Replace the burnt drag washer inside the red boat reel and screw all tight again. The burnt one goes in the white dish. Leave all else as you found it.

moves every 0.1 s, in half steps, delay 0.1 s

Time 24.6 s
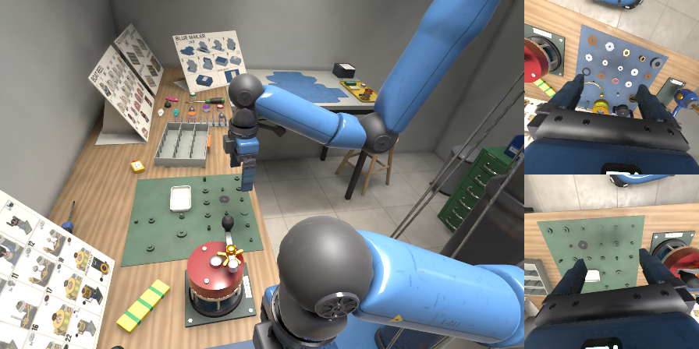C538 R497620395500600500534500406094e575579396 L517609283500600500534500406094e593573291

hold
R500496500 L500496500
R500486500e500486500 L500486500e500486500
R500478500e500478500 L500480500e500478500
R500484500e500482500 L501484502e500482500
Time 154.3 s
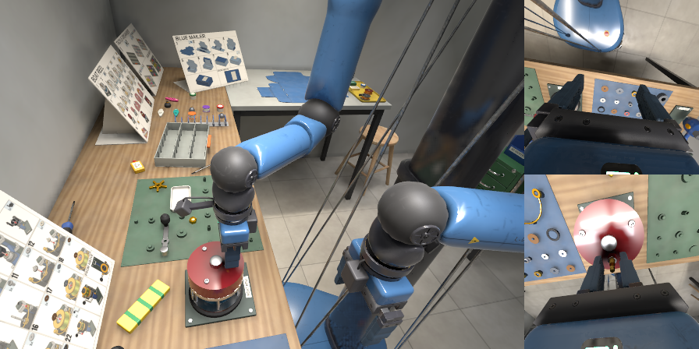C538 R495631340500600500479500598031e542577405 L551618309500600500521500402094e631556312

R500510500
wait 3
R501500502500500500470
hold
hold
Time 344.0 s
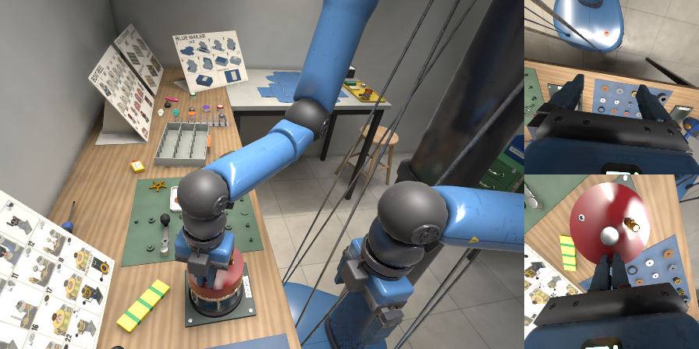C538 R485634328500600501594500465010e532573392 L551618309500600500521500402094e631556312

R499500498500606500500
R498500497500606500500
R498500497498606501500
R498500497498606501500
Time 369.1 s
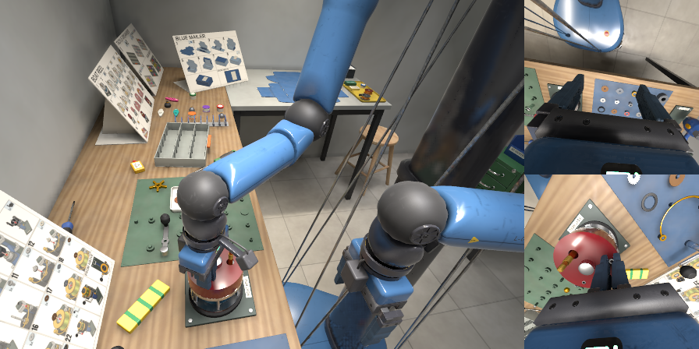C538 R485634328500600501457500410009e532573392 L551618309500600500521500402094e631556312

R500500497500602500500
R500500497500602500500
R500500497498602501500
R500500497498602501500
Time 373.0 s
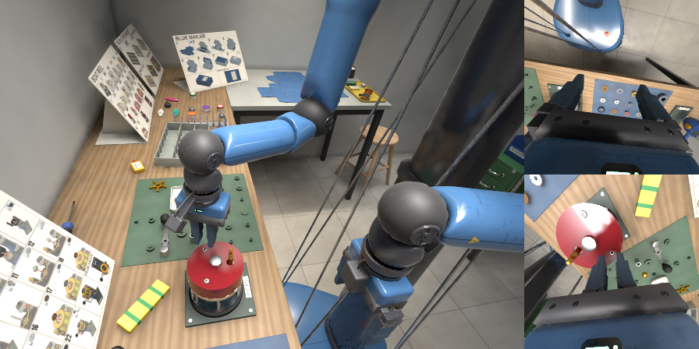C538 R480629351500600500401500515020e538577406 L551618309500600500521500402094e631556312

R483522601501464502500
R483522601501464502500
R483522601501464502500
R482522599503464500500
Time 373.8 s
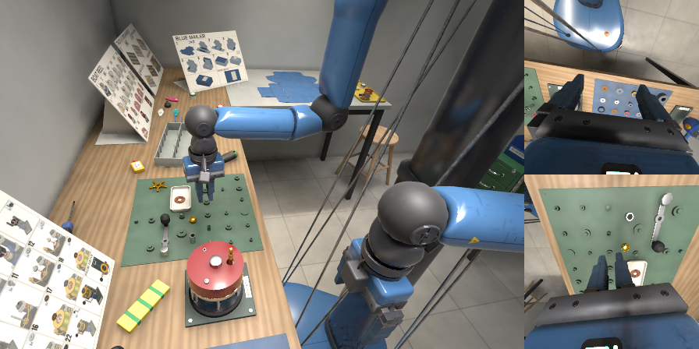C538 R473639395500600500408500460017e550578416 L551618309500600500521500402094e631556312

R483522601503464500500
R482522599503464500500
R480522600501462502500
R480522600501462502500
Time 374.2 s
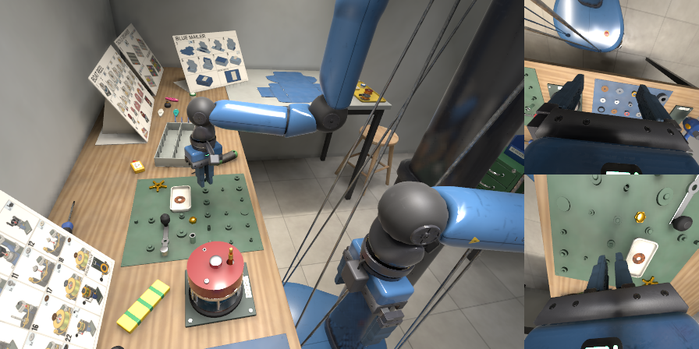C538 R469644417500600499423500436017e549578415 L551618309500600500521500402094e631556312

R482526596503466500500
R483530588503470500500
R489532557503480500500
R496530524502490499500
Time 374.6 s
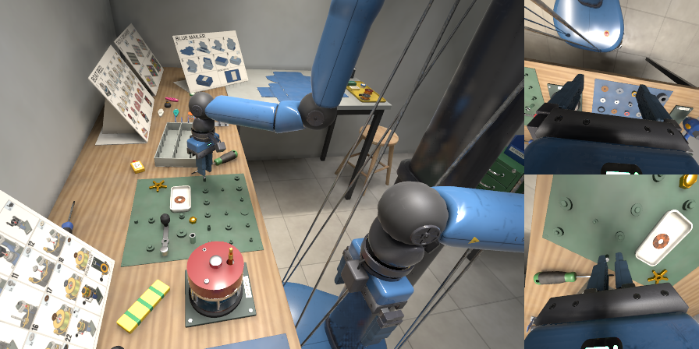C538 R466650438500600499442499418017e542578417 L551618309500600500521500402094e631556312

R497518505
R498506501
hold
hold
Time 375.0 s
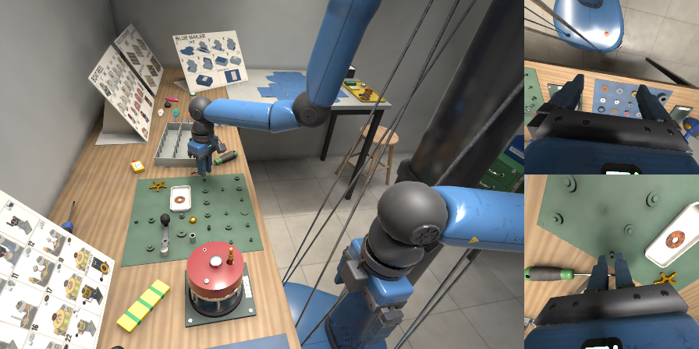C538 R465654441500600500446500416017e539577418 L551618309500600500521500402094e631556312

R497510500
R496520498
R497522500
R500518500
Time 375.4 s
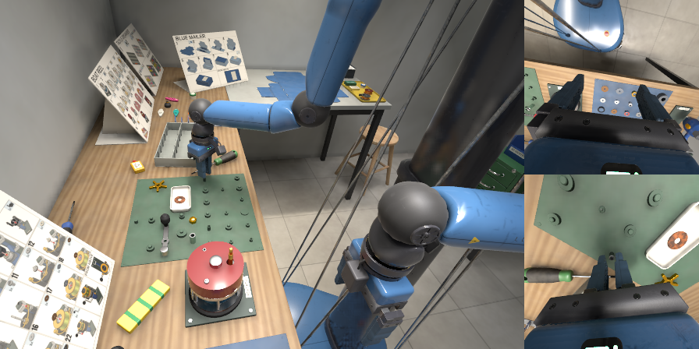C538 R465657441500600500446500416017e538577419 L551618309500600500521500402094e631556312

R500510500
hold
hold
R502500499501500502483
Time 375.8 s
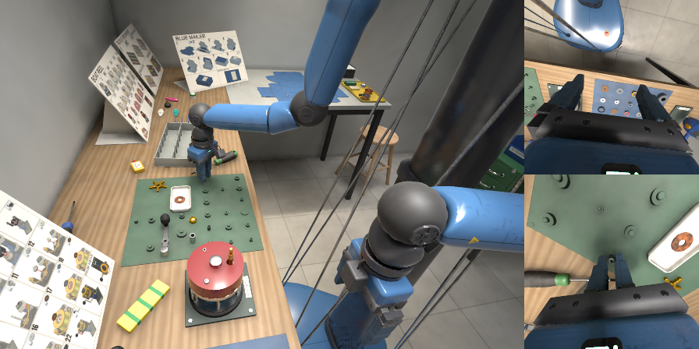C538 R464659441500600500446500416017e537577419 L551618309500600500521500402094e631556312

hold
R500500500
hold
hold
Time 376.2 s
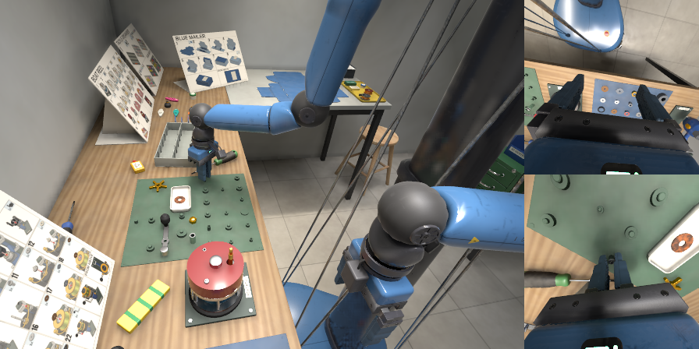C538 R465659441500600501446500416010e538577418 L551618309500600500521500402094e631556312

hold
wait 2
R500480500
R499460498
R501448492499496498500
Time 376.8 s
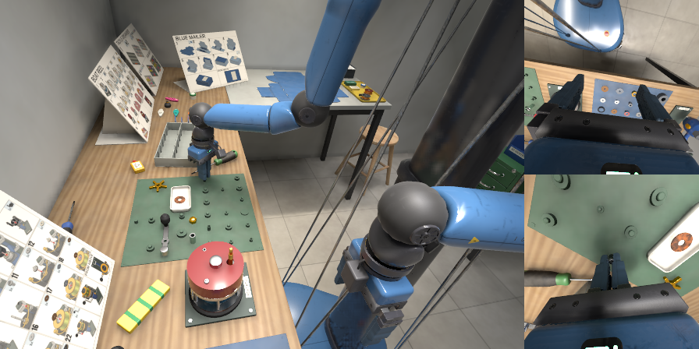C538 R464656441500600501446500416009e539577418 L551618309500600500521500402094e631556312

R505448483499490498500
R509456463500480500500
R511466440500470500500
R513472420500460500500
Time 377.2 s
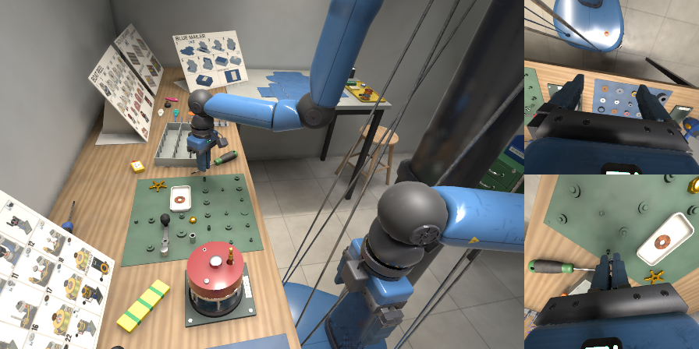C538 R465647437500600501453500412009e542578417 L551618309500600500521500402094e631556312

R513472410499454498500
R516472405499452498500
R515470404497450500500
R515472404497450500500
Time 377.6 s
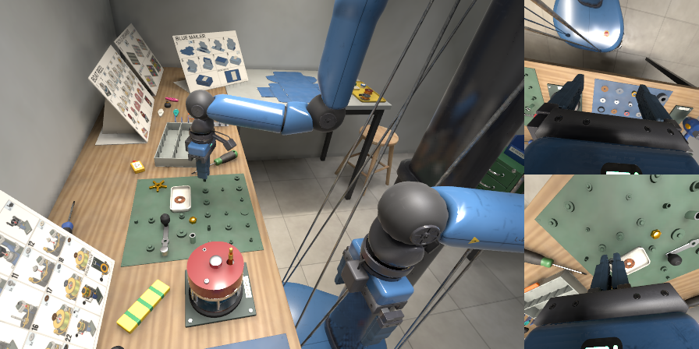C538 R469639415500600501489501401009e550578415 L551618309500600500521500402094e631556312

R514472405499450498500
R515472406499450498500
R515470404499450498500
R515470404500450500500
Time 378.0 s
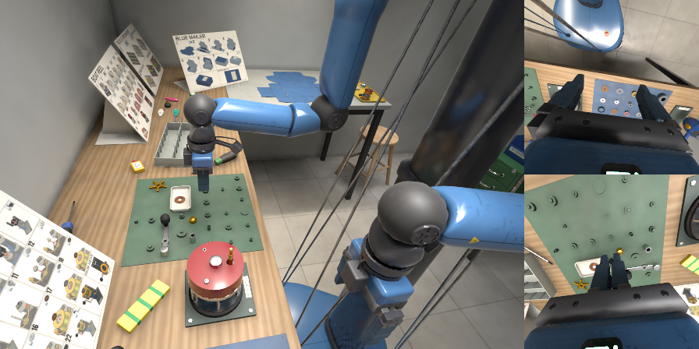C538 R472634397500600501522501403009e550578416 L551618309500600500521500402094e631556312

R515470404498452501500
R514470405497452500500
R515472404499450498500
R514472402499450498500
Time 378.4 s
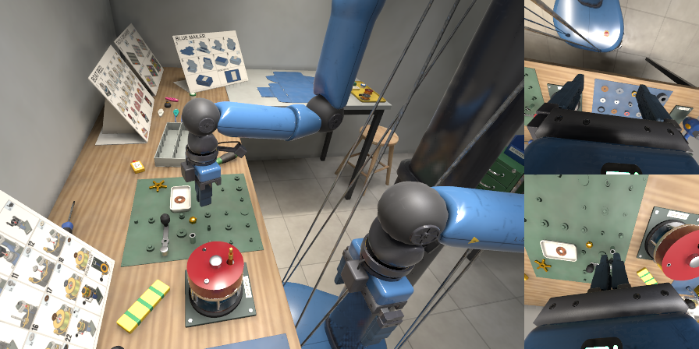C538 R476627376499600501556501417009e546578414 L551618309500600500521500402094e631556312

R514472405499450498500
R513474408499452498500
R514484415499456498500
R509504444500472500500
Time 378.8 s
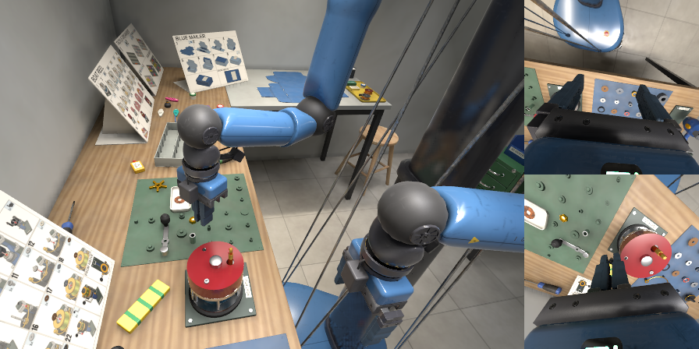C538 R479621355500600500583501444009e539577407 L551618309500600500521500402094e631556312

R504520476500488500500
R501516494
hold
hold
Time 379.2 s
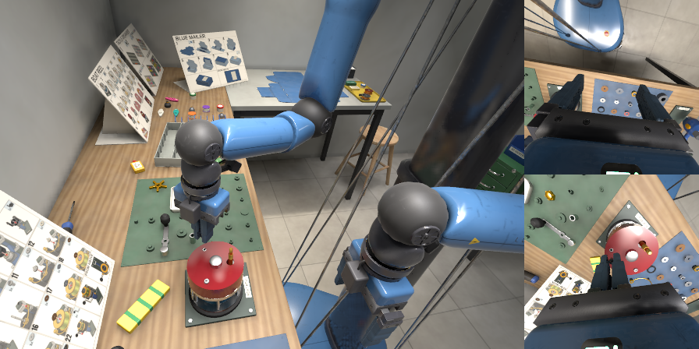C538 R480623347500600500590500456009e536576403 L551618309500600500521500402094e631556312

hold
R500514500
R500530500
R501536502
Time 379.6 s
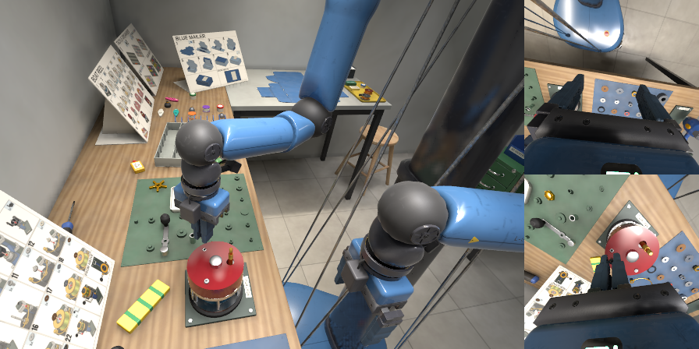C538 R480625348500600500590500456009e536576403 L551618309500600500521500402094e631556312

R500534503
R500524503
R500514500
R502508499
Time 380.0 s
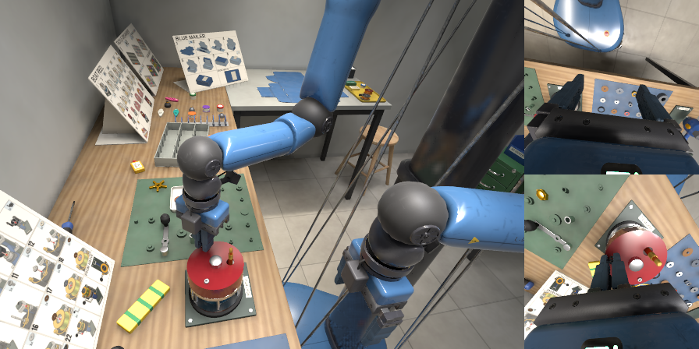C538 R480632348500600500590500456009e537577404 L551618309500600500521500402094e631556312

R500506500
R500504500
hold
hold
